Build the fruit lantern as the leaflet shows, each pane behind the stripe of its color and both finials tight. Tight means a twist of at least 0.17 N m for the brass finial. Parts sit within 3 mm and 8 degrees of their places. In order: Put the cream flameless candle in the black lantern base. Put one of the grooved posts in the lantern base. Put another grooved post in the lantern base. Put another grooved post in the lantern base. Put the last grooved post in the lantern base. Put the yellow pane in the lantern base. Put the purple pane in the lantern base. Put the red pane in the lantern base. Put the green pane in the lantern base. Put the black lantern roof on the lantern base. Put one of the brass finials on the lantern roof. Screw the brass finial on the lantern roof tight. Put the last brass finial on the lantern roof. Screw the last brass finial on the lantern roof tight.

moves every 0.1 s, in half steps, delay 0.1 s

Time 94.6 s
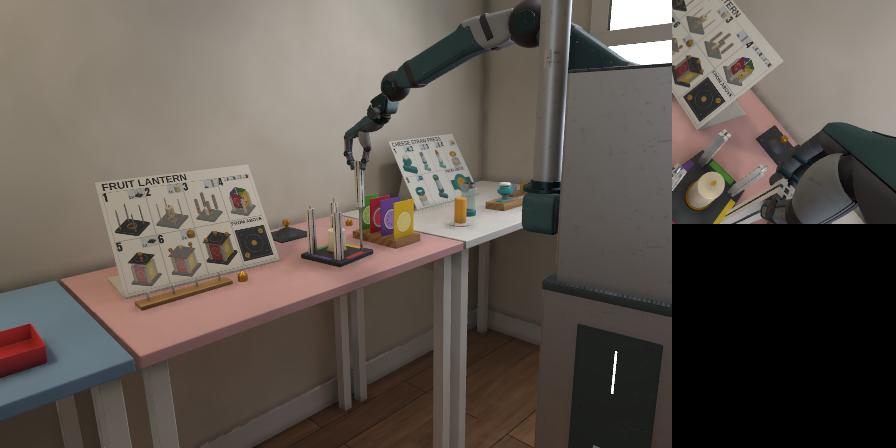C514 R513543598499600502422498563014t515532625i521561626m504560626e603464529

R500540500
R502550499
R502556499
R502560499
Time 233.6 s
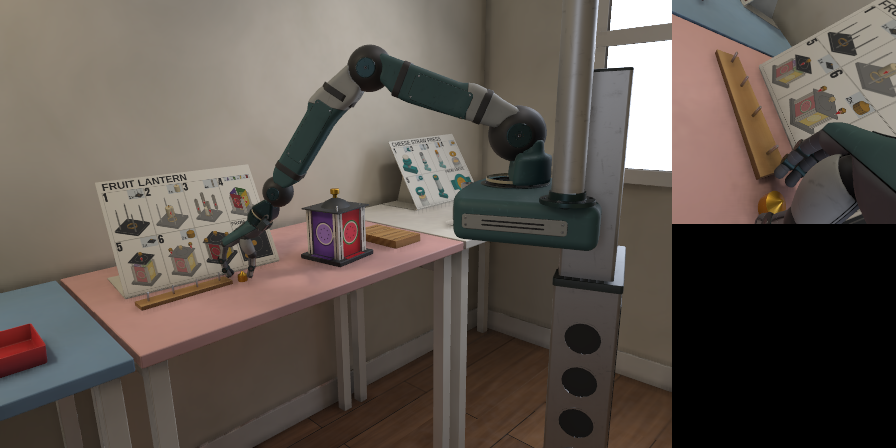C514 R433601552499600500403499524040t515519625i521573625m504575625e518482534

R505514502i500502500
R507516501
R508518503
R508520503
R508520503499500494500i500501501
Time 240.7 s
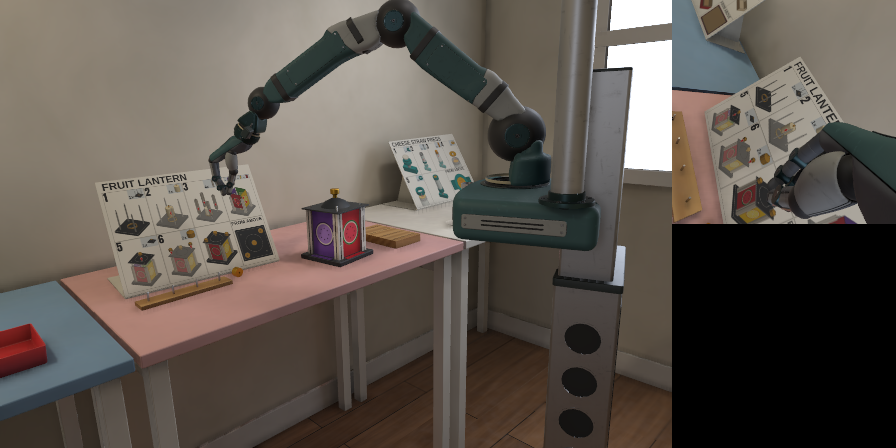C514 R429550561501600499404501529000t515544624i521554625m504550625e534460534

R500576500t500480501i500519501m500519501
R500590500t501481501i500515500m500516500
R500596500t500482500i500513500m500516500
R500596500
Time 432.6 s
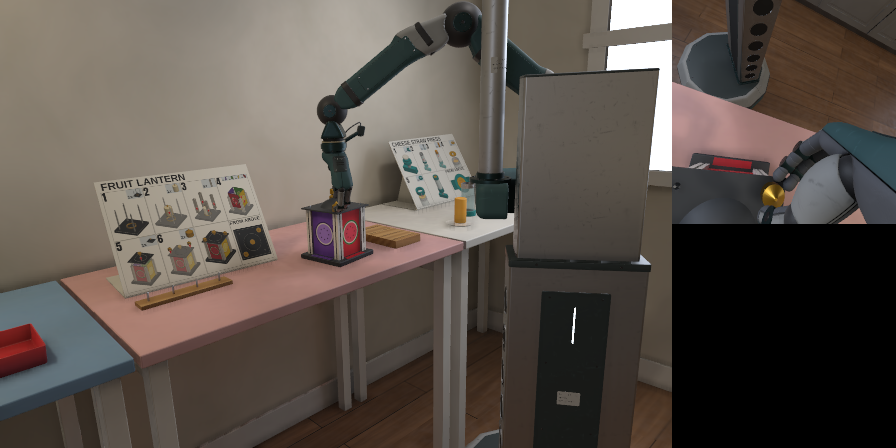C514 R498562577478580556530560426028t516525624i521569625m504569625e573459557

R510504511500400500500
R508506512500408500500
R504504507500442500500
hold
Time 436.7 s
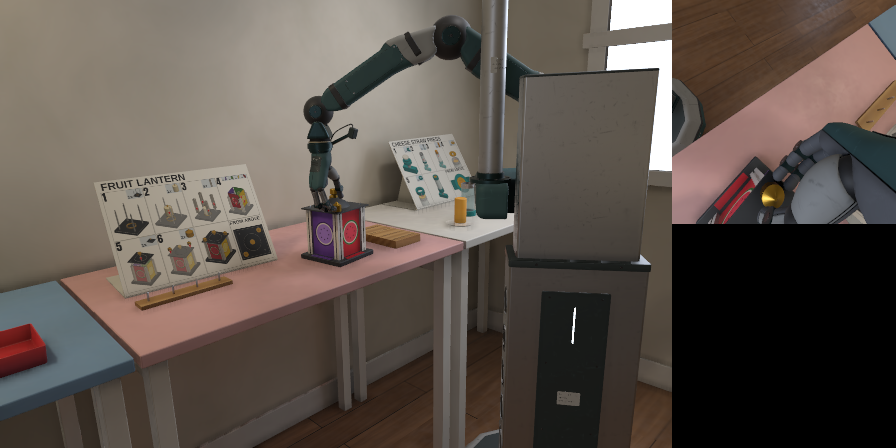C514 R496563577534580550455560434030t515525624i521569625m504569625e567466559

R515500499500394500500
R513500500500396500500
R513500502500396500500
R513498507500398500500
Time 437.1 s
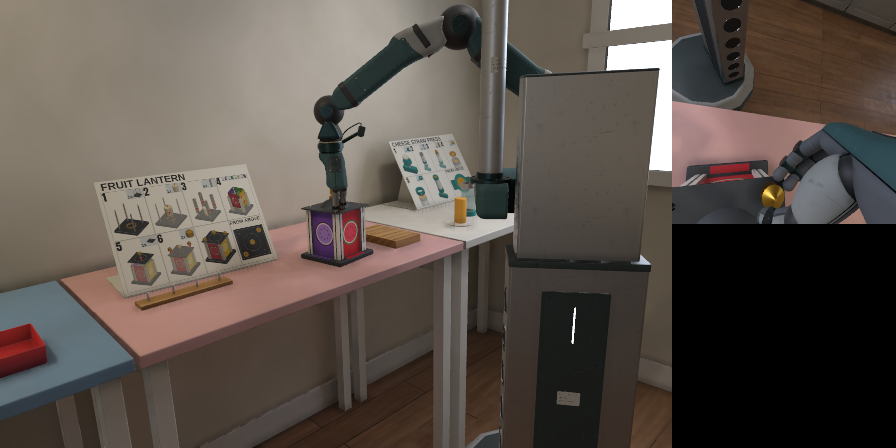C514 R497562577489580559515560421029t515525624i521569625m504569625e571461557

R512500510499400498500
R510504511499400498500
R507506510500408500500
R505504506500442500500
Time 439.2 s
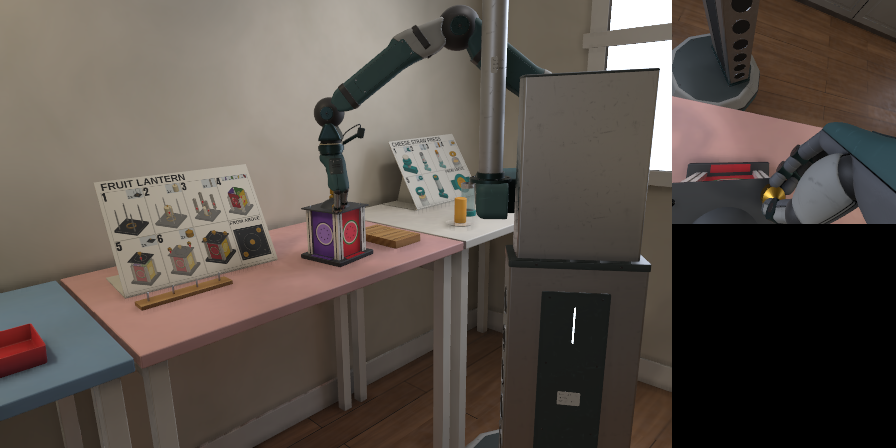C514 R497564577503580560497560420013t515534624i521560625m504564625e569463557

R483500507500608500500
R485500510501610502500
R489500513501610502500
R490500516501610502500
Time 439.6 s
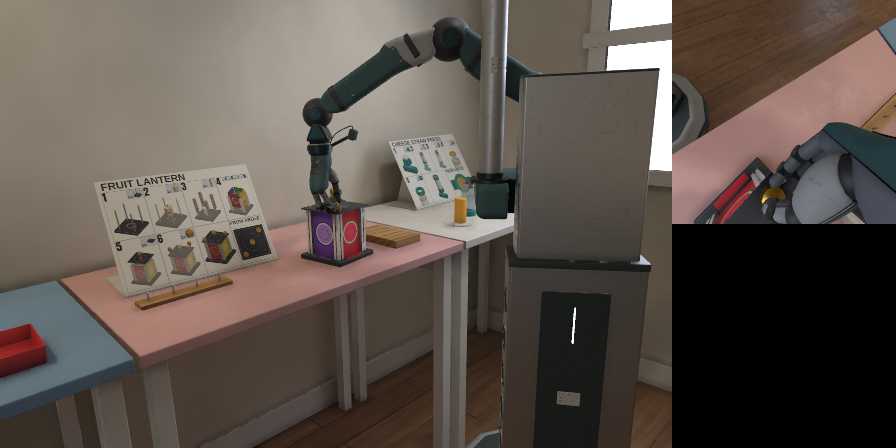C514 R495564577545580540440560447013t515534624i521560625m504564625e566468560

R494502519500612500500
R498502519500612500500t500504499
R503500519500612500500
R505500518500604500500
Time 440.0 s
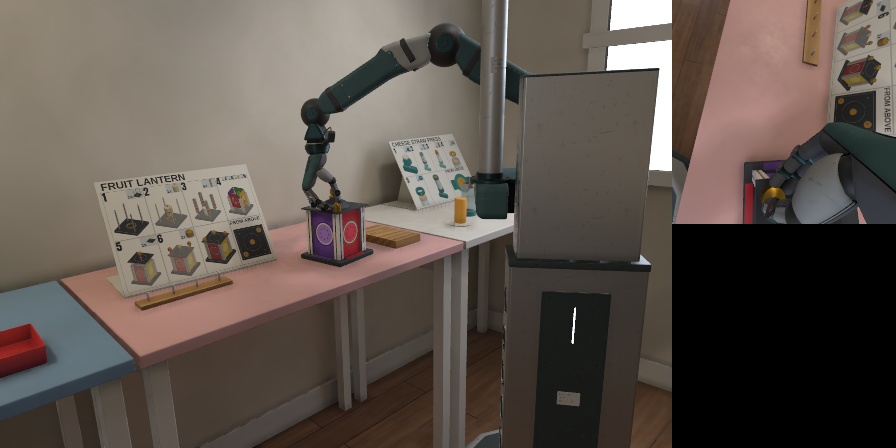C514 R494564578560580500420560500013t516534624i521559625m504564625e565470563

R506500512500566500500
R505500506500526500500
hold
R505500502
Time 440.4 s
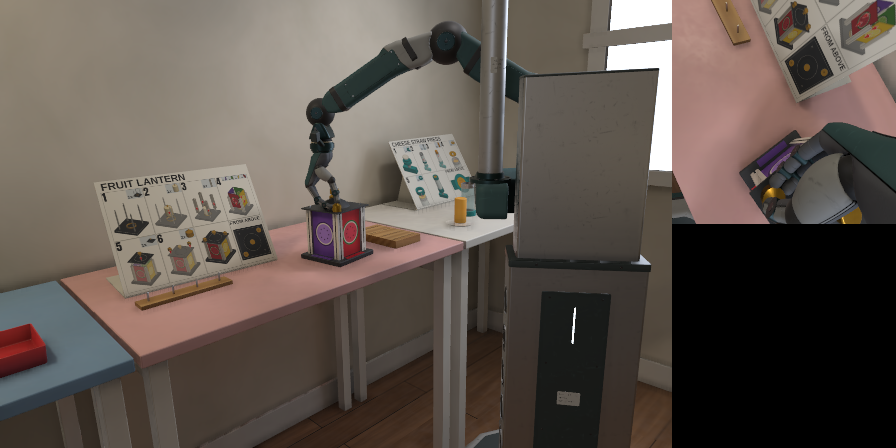C514 R494564579553580471430560539013t515534624i521559625m504564625e567468565

R505500502500498500500t500503499i500497499
R505496502500496500500t500501500i500499500m500499500
R505494502500488500500t500499500i500501500m500501500
R504492495500450500500t500496500i500503500m500503500
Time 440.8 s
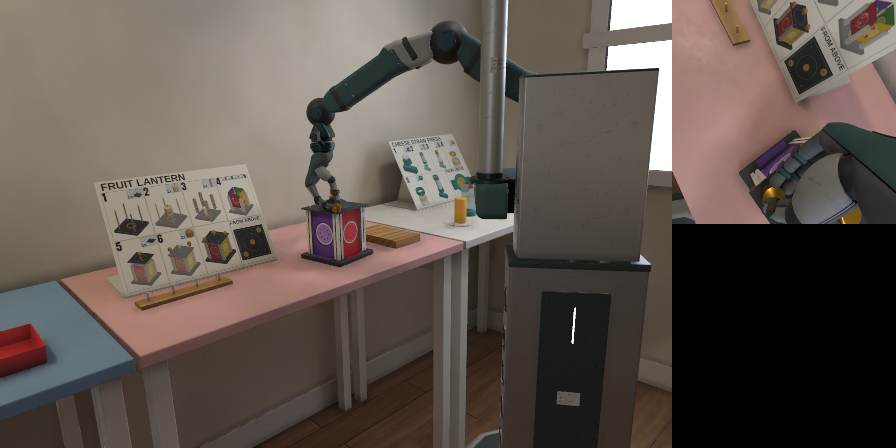C514 R494563579553580472429560538013t516534624i521560626m504564626e567468565

R502494487500410500500t500494500i500504500m500505500
R503496485499392498500t500493500i500507499m500504500
R505498484500388500500t500495501i500506499
R509500486500390500500
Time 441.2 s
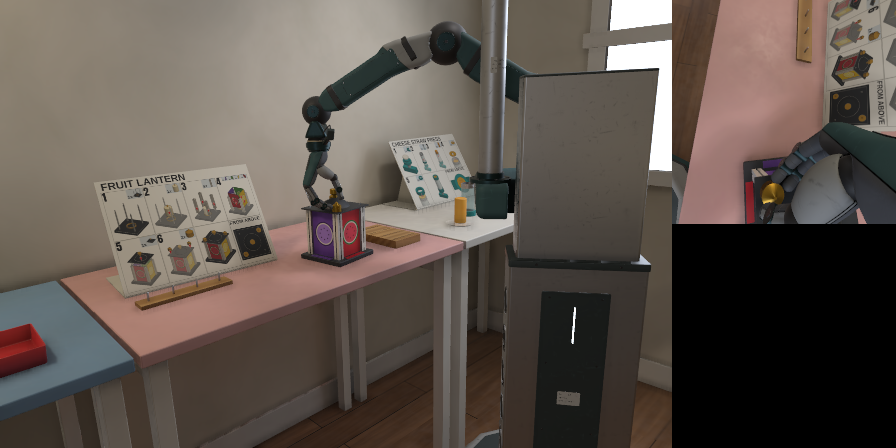C514 R495563578558580515423560480027t515527624i521569625m504569625e566468562

R510500488500390500500t500498501i500501500
R511498490500390500500t500499500i500499500
R514500493499390498500
R516500496499392498500
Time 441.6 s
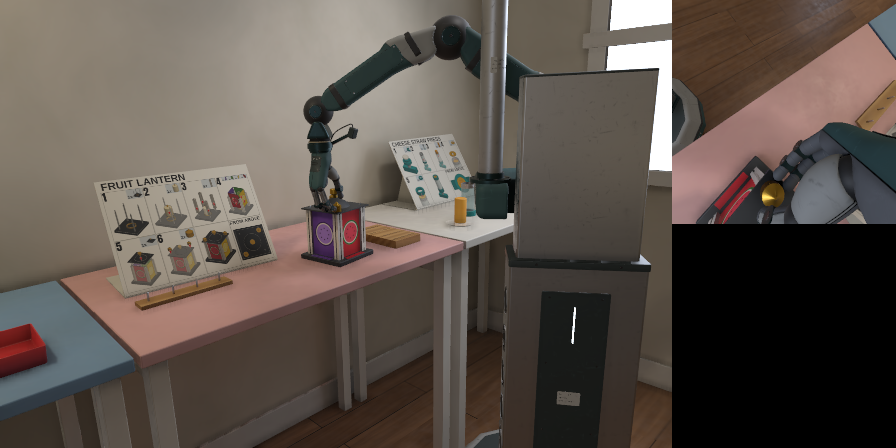C514 R496563577529580553462560430029t515525624i521569625m504569625e568465558

R515500499500394500500
R513498500500396500500
R514500502500396500500
R514500506500398500500
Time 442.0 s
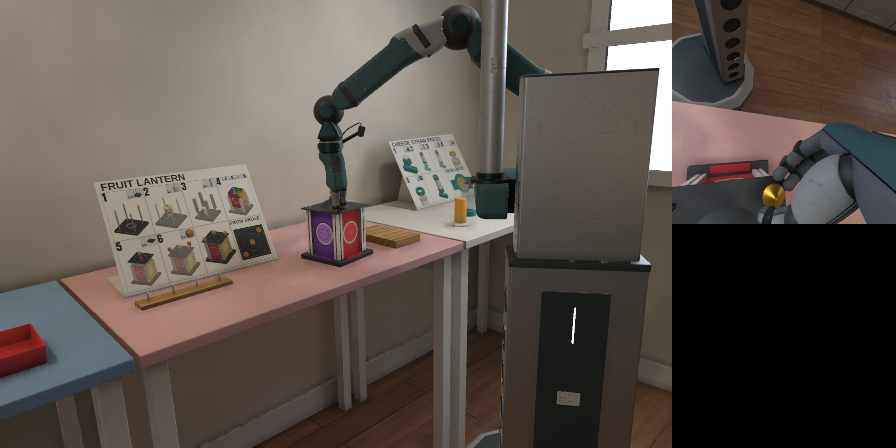C514 R497562577489580559515560421029t515525624i521569625m504569625e571461557

R512500510499400498500
R510502511499400498500
R507506510500408500500
R504504507500442500500
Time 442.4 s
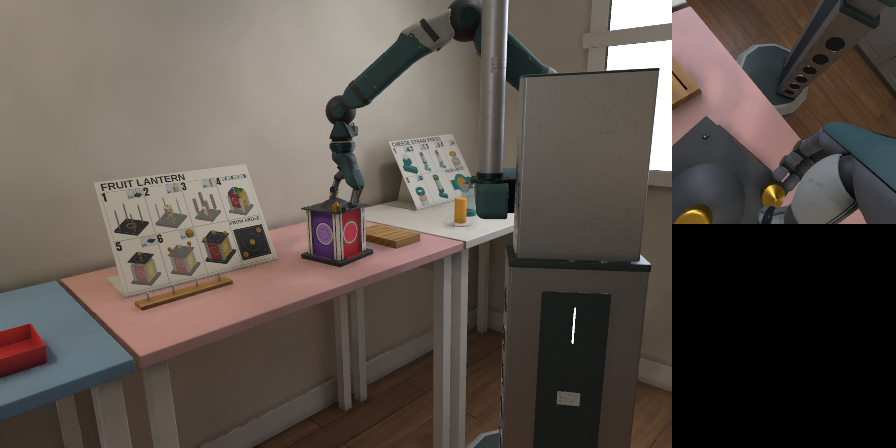C514 R498563578449580532568560457029t515525624i521569625m504569625e577456557

R502500504500478500500
R500500500
hold
Rt500505500i500496500m500495500
R499502498
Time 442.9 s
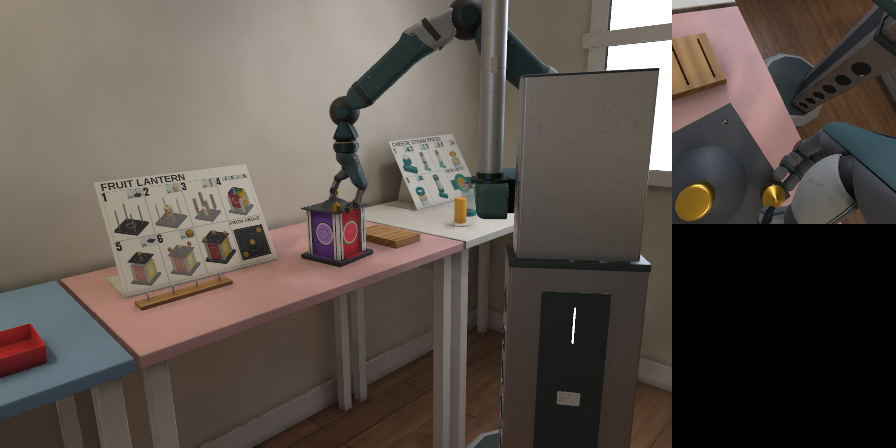C514 R498563578446580527571560464029t515525624i521569625m504569625e577456558

R499504498500502500500i500496500m500495500
Rt500504500i500496500m500495500
R499500498500508500500t500504500i500496500m500500499
R497500495500540500500t500504500i500496500m500501500
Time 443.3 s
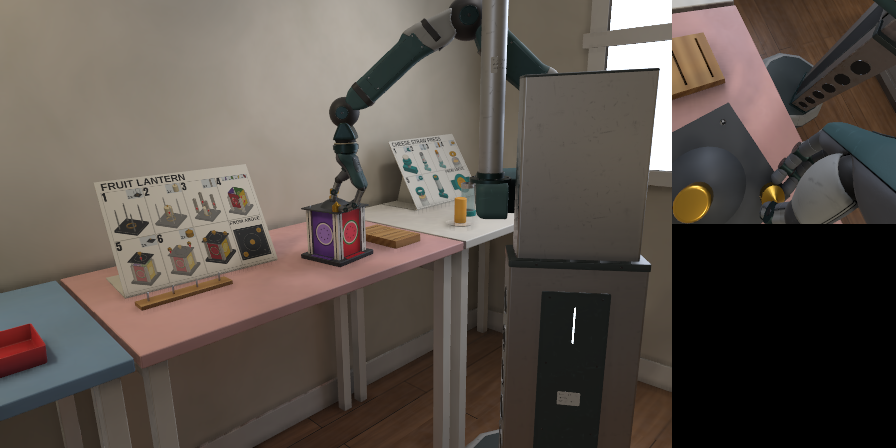C514 R498564578447580528571560463019t516530624i521564625m504564626e577456558

R493500490500576500500t500504500i500496500
R490500489500596500500t500502500i500499500m500498500
R488500490500600500500t501506498i499497499m500497499
R487502493500602500500
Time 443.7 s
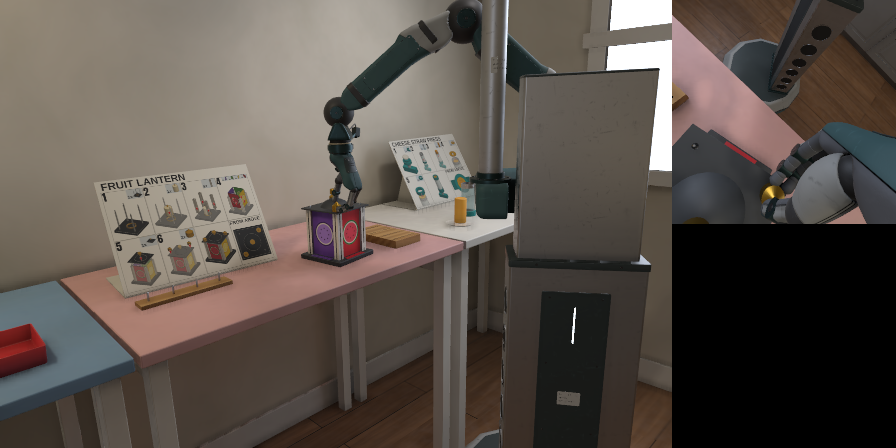C514 R498564577470580552541560431015t515533625i522562626m504564625e573459556

R487502496500604500500t501507498i499496499m500496499
R486500498501606502500i500496499
R485500501501606502500
R485502506500608500500
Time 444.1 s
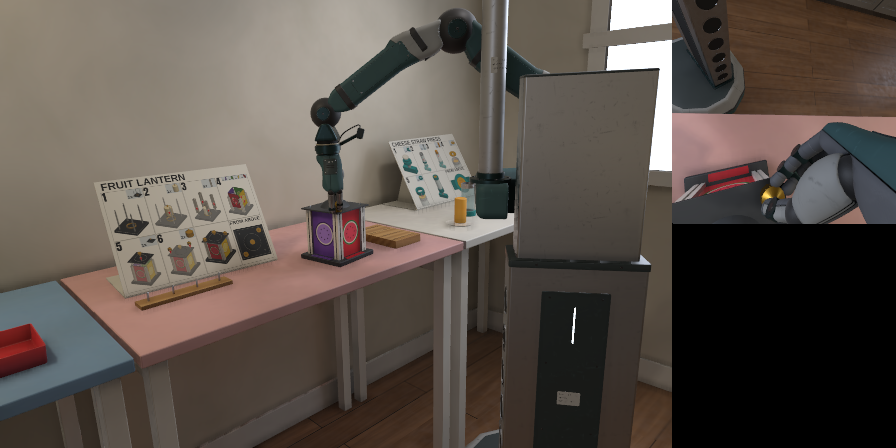C514 R496564577515580558481560422013t515534624i521560625m504564625e568465558

R487502509500610500500
R489502513501610502500m500496499
R492502515501610502500
R497502515500612500500
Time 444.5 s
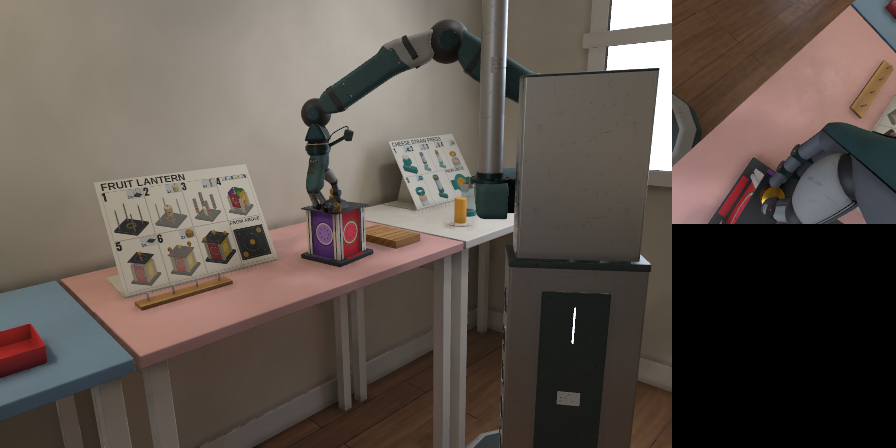C514 R495564577549580535435560453013t515534624i521560625m504563625e565468560

R499502516500612500500
R502502517500612500500
R507502517500604500500
R507502510500566500500
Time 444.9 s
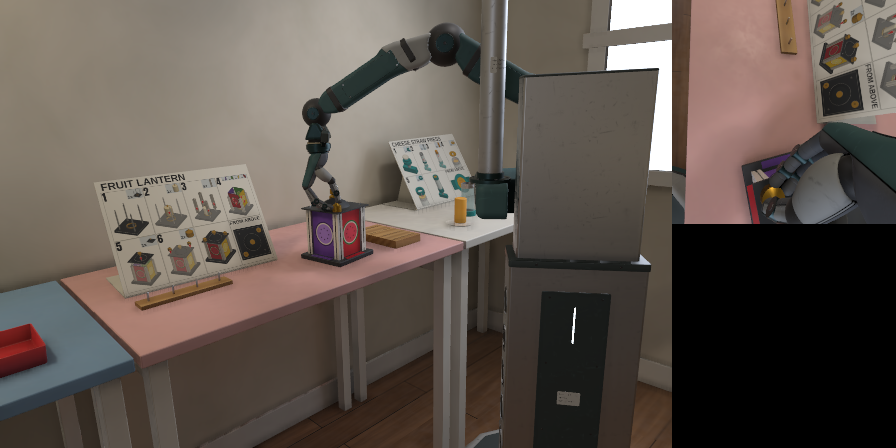C514 R494564578559580488422560516013t515534624i521560625m504564626e566469564

R506502503500524500500
hold
hold
R504498498t500503499i500499499m500498499
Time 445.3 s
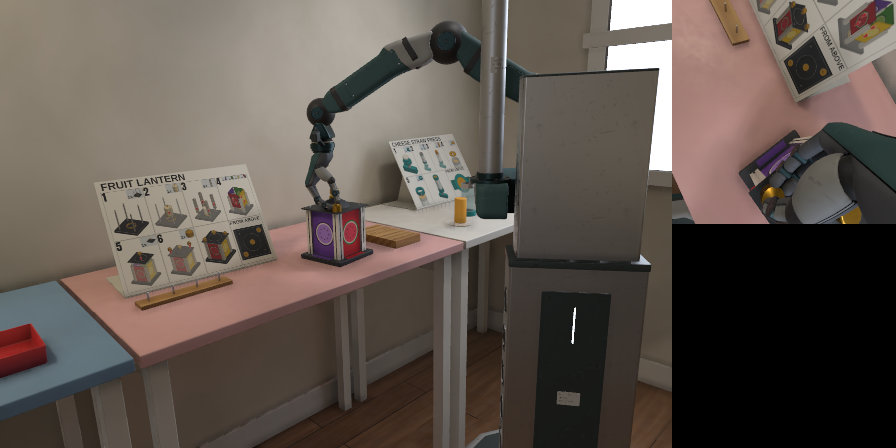C514 R494564579552580471430560539013t516534624i521560625m504563626e567468565

R504494498500488500500t499500500i500500501m500500501
R503492492500450500500t500498500i500502500m500502500
R502494486500412500500t500495500i500503500m500504500
R502496483499392498500t500491500i500506499m500507499
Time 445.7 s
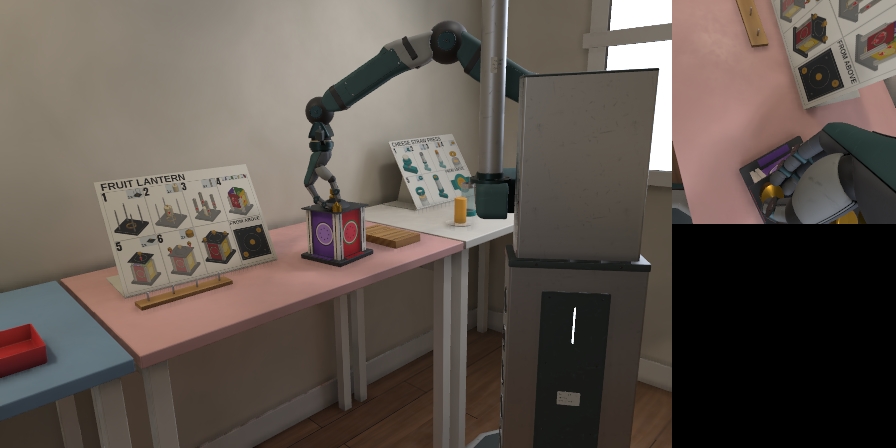C514 R495563579558580485423560521016t516533624i522563626m504565626e567468565

R505498484500388500500i500506499m500504499
R509500486500388500500m500501500
R510500488500390500500i500502500
R511500490500390500500i500500501
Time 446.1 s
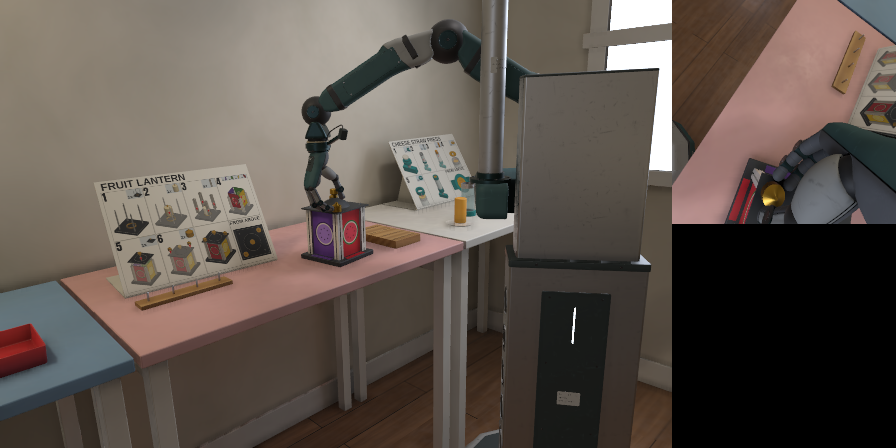C514 R495563577547580537437560451029t516525624i522569625m504569626e566467560

R513500491499390498500
R515500494499392498500
R515498499500394500500
R516498501500396500500
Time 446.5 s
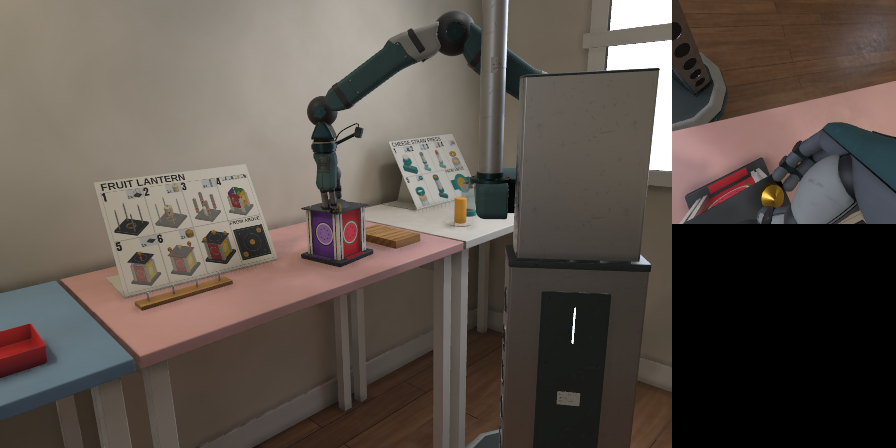C514 R497563577512580559484560422029t515525624i522569626m504569626e569464557

R515500503500396500500
R513500507500398500500
R512500510499400498500
R510504511499400498500
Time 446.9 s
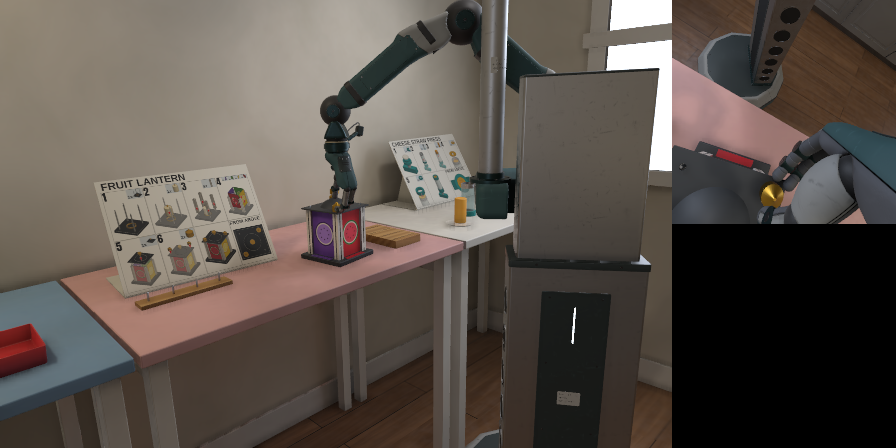C514 R498563577463580548549560437029t515525624i522569626m504569626e575457557

R507506510500408500500
R504504507500442500500
hold
hold
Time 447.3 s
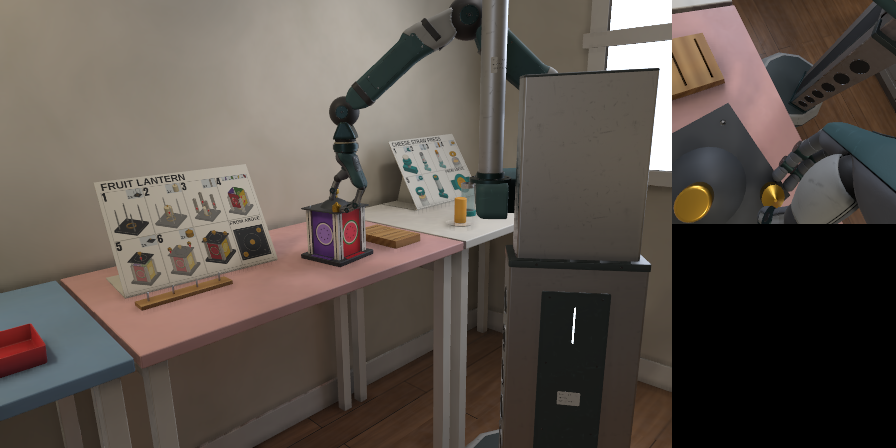C514 R498564578447580527571560464029t515525624i522569626m504569626e577456558

hold
R500502500t500504500i500494500m500494500
hold
R500502500500502500500t500504500i500493499m500494499
R499500498500508500500t499504500i500493499m500499499
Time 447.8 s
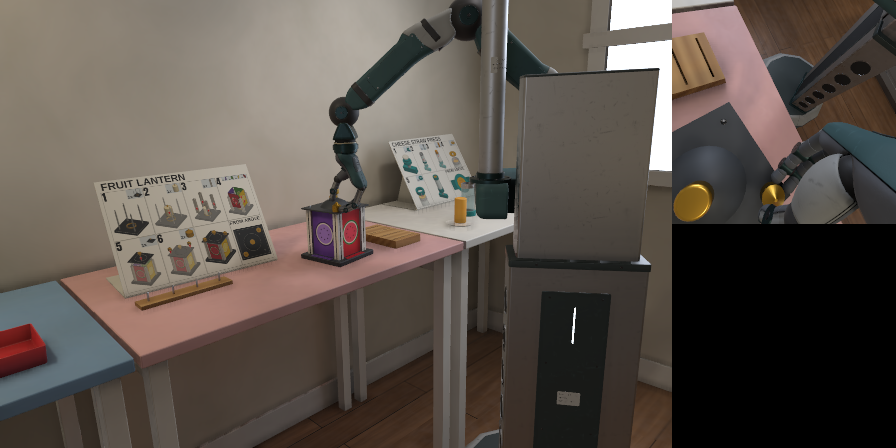C514 R498564578447580527571560463022t516528624i522565626m504565626e577456558

R497500495500540500500
R493500490500576500500t500504500i499500500
R490500489501596502500t500504500i499501500
R488500490501600502500t500504500
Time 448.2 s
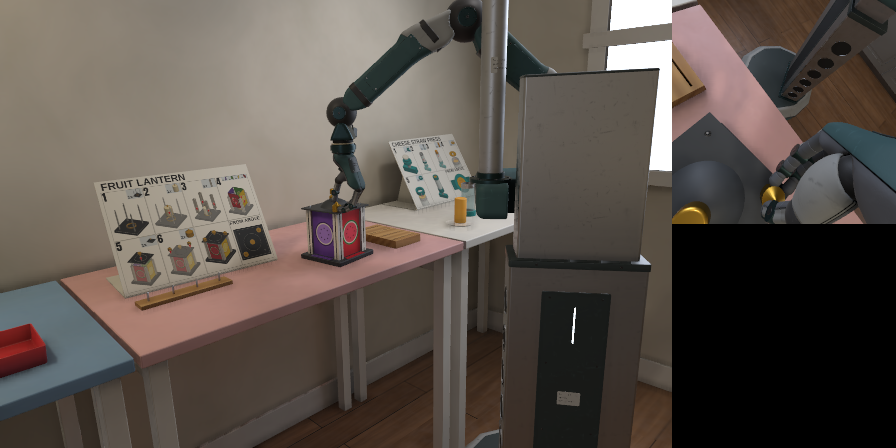C514 R498564577461580545553560440016t515532624i522562626m504565625e574458557

R487500493500602500500t500501499i500497499
R484502495500604500500t501505498i500493498m500498499
R486502498500606500500t501510497i499490497m501497499
R485500501501606502500i499492498
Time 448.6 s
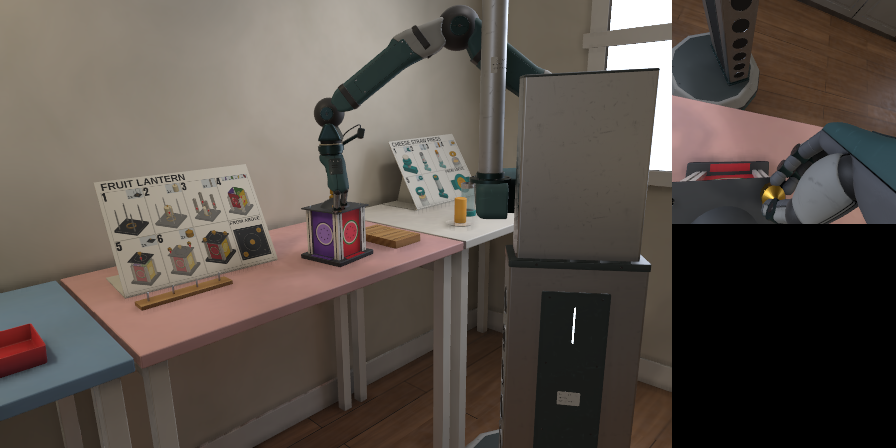C514 R497564577503580560497560420014t515533624i522561625m504564625e569463557

R485500506501608502500t502511497m500496499
R485502510500608500500m500496499
R487502514500610500500
R490502516501612502500
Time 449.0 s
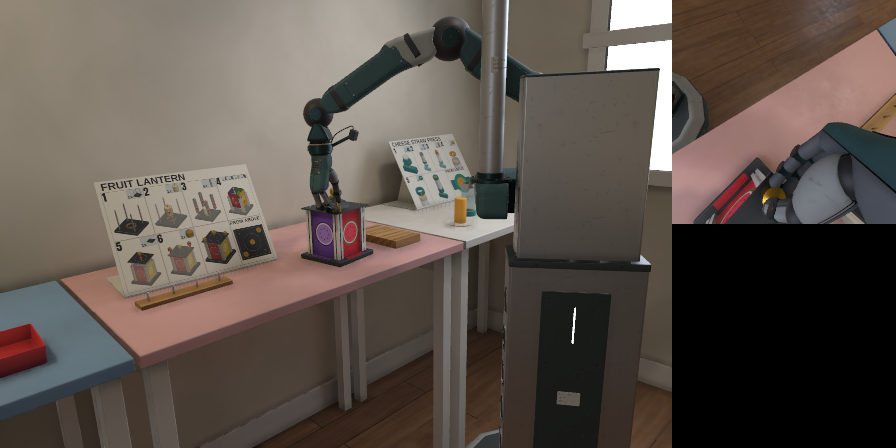C514 R496564577541580544446560441013t515534624i521560625m504564625e566467559

R493502517501612502500
R498502519500612500500
R502502521500612500500i500494498m500494498
R507502523500604500500t499502499i500498499m500497499
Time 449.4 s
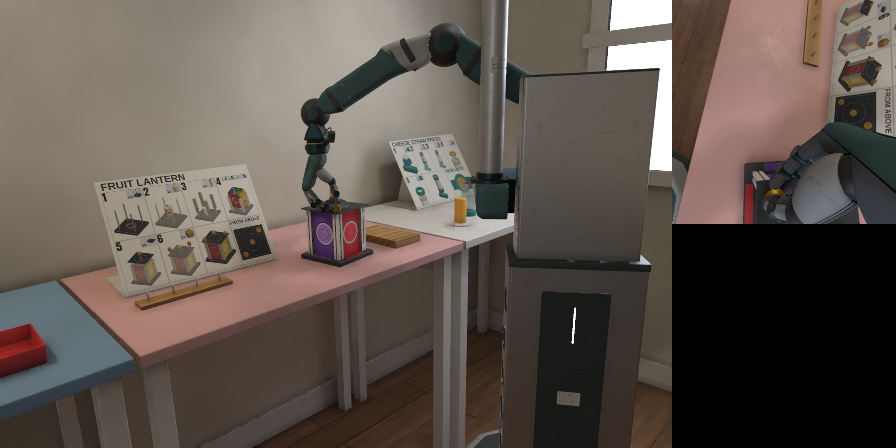C514 R494564577560580500420560500008t517538623i521557625m504564625e565470563

R509502518500568500500
hold
R507502505500504500500
Rt498501500m500498500
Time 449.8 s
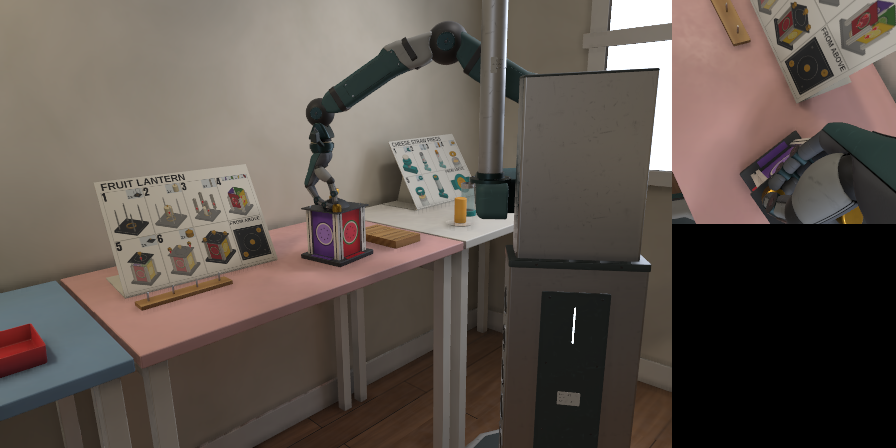C514 R494564578553580471430560539007t518538623i521556624m504563625e567468565

R508500503i499499500
R508496503499496498500t498497500i500503500m500501500
R509492504500494500500t497491501i500509501m500504500
R508490503502488508500t498486502i500512501m500506500
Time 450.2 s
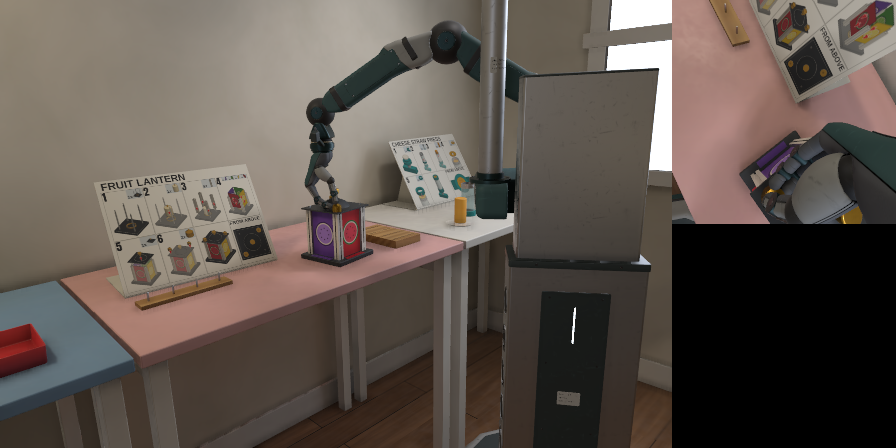C514 R494563578553580471430560538008t518538623i521558625m504564625e567468565

R507490501506482515500i500510500
R507492496508472525500i500506500
R506494495514464531500t500497500i500502500
R508496494516462535500
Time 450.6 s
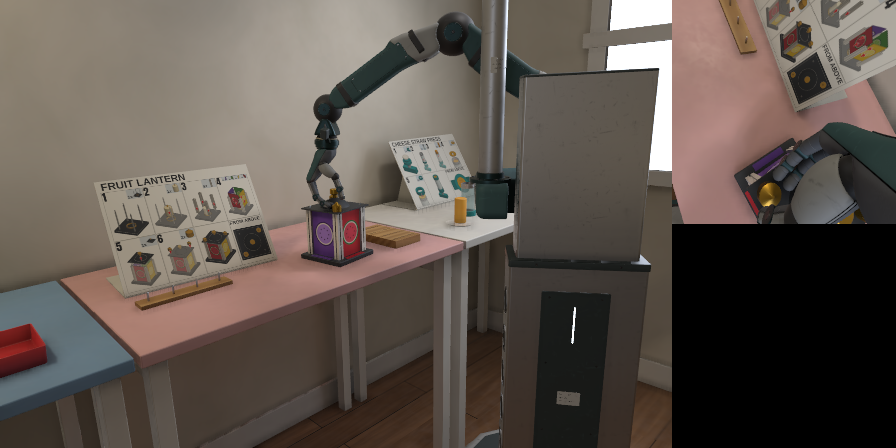C514 R495562579547586481419551530030t515525625i521570625m504570625e572462564

R508500494517462534500
R508502494521462532500
R508504494524462533500
R510508493525464535500
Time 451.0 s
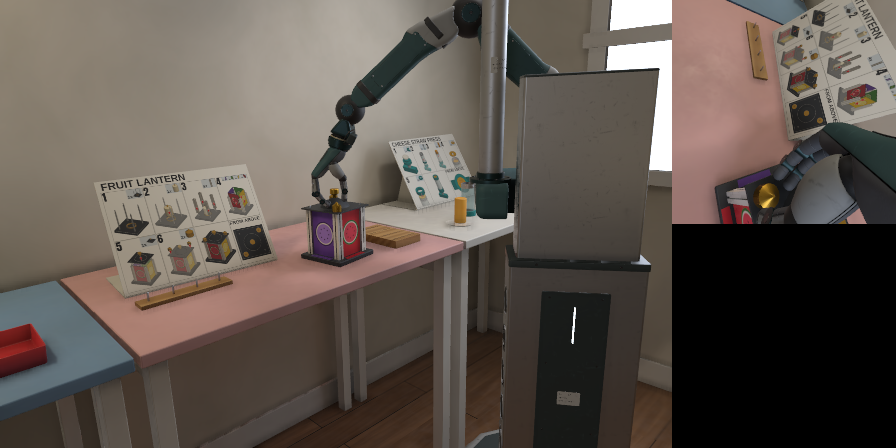C514 R496562579523597507403523507032t515523625i521571625m504570625e582452560

R510510493526468532500
R507510496522474525500
R505510497516482519500
R504506498510490511500
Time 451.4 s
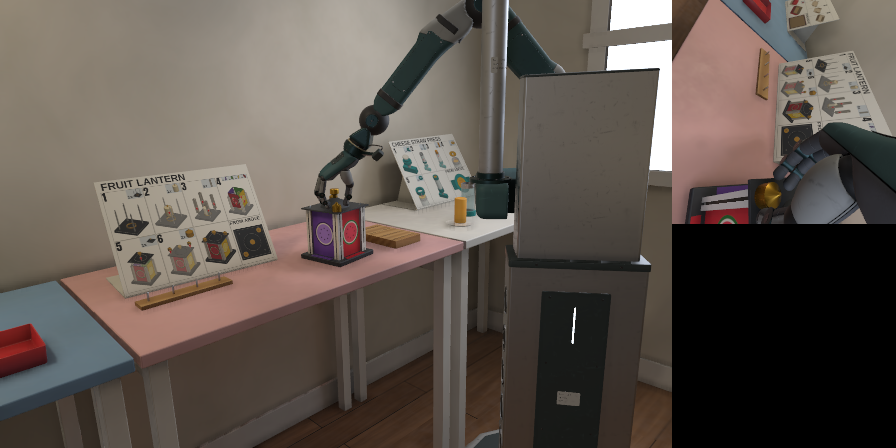C514 R497564578501597525401504489032t515523625i521571625m504570625e585449558

hold
hold
hold
R499502498
R498502496
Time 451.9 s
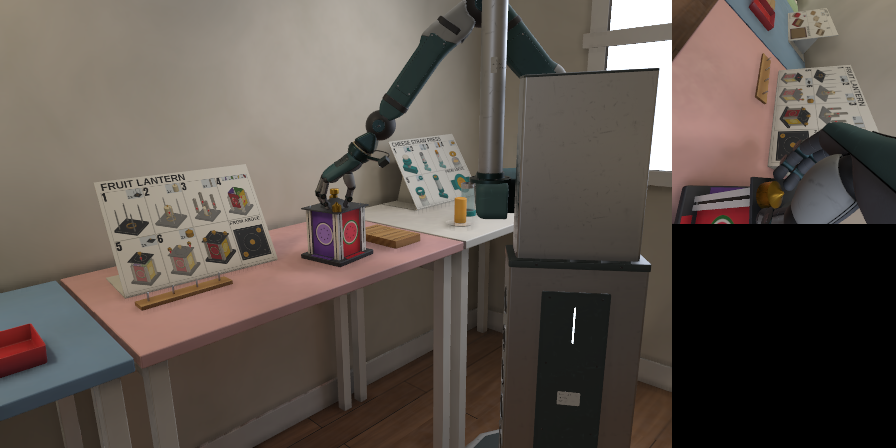C514 R497565578495596529401500485032t515523625i521571625m504570625e585449558

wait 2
R500500500
hold
Rt500506500i500496500m500495500
hold
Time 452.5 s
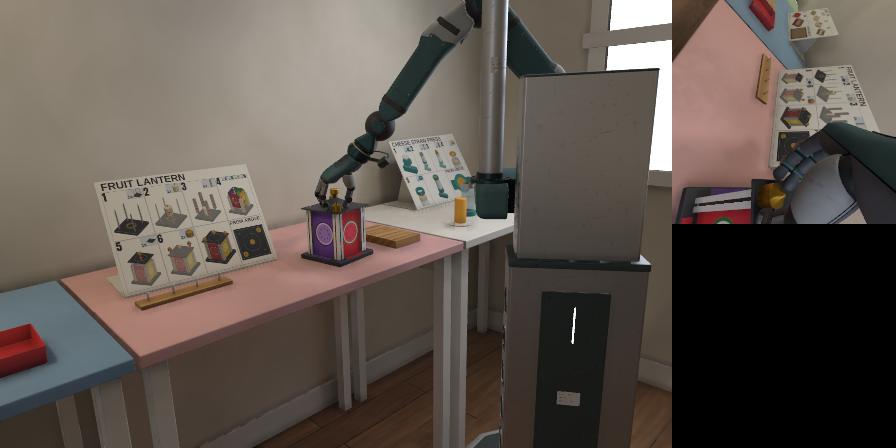C514 R496565578495596529401500485032t515523625i521571625m504570625e585449558

Rt500506500i500495500m500495500
Rt499500500i500495500m500495500
Rt500499500i500495500m500495500
Ri500495500m500495500
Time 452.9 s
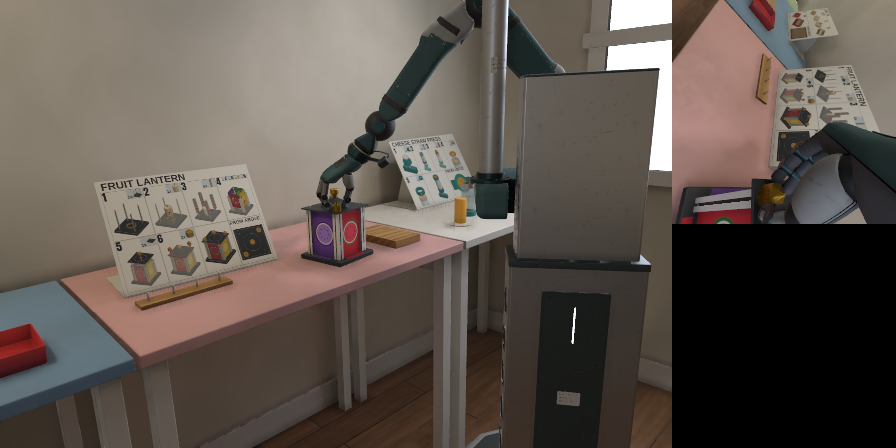C514 R497565578495596529401500485021t515527625i521564625m504563625e585449558

Rt500502500i500499500m500499500
Rt500507498i500498499m500500499
Rt500511497i499496498m500499498
Rt501512497i499494498m500497498
Rt500509498i499495499m500497499
R500498500499502498500
R500498500496504500500t501514496i500491497m500495499
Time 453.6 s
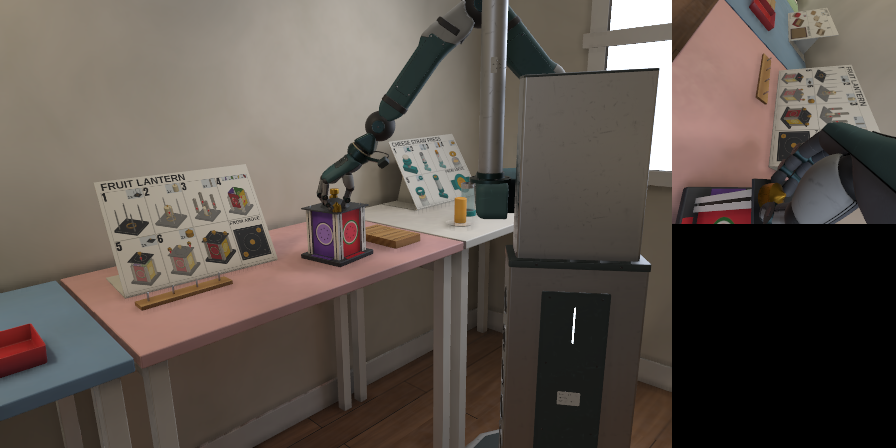C514 R497565578495596529401500485018t515529624i521563625m504562625e585449558

R498498501493510499500t501517495i500489496m500494498
R499498503486518498500t502518495m500494498
R499498503481526498500
R500498504478530500500
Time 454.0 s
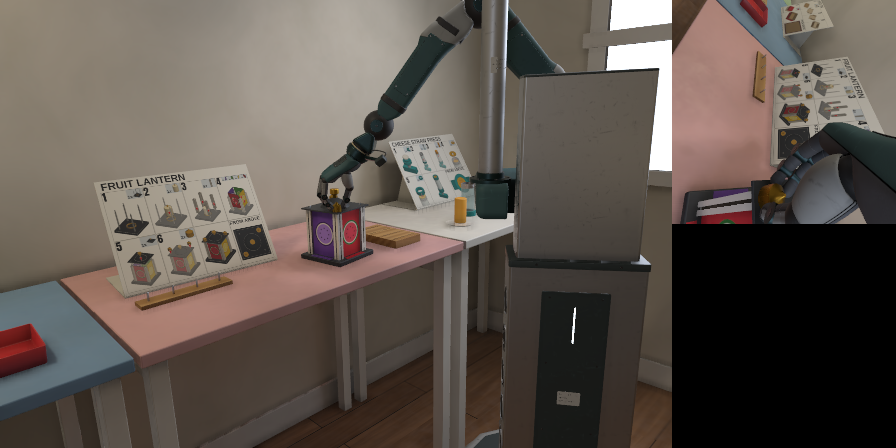C514 R496566578498597523400500492017t514529624i521561625m504561625e585450558

R498496505478530500500t504520494i499489497m501494498
R500496504479532502500t505522493i499488496m501493497
R501498506478532505500t506524491i499487495m501492496
R501498506478532505500t507525491i499486495
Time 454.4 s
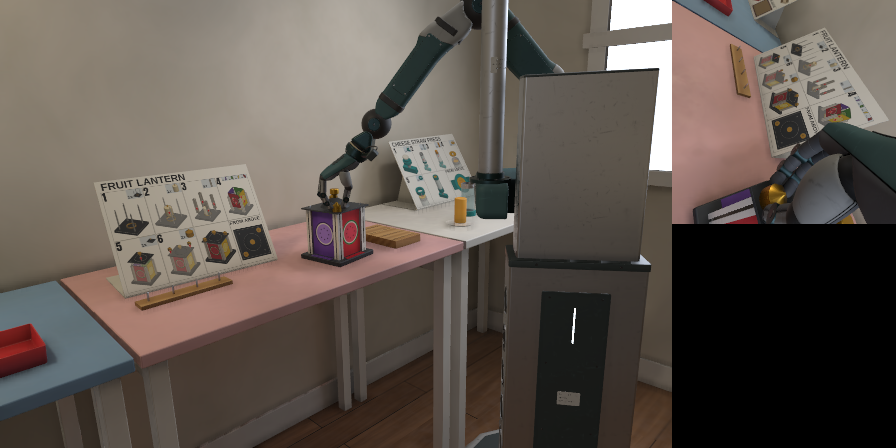C514 R496566578501600505402500517016t512530624i521561625m504561625e585450559

R501496506478532505500t508525491
R501496506479532507500m500491497
R503498505480532508500
R503498505480530510500
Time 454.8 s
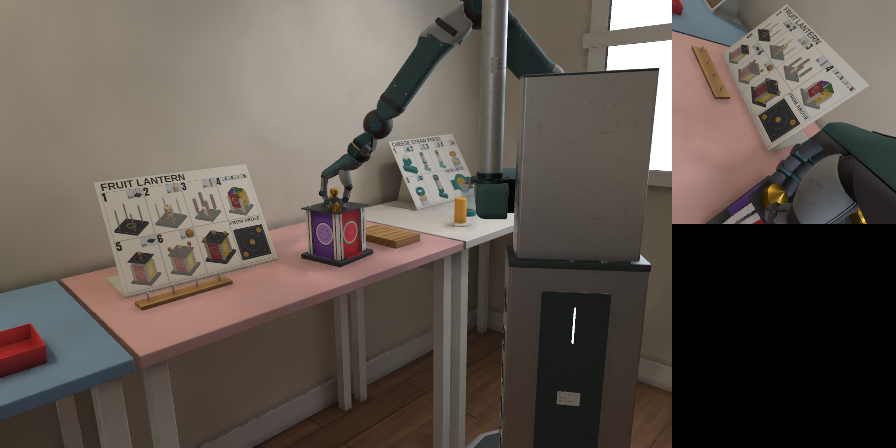C514 R496566578497600491407501537015t511530624i522561625m505561624e585450560

R503498505482526509500t510525491i498486494m500492497
R502498504489516506500
hold
hold
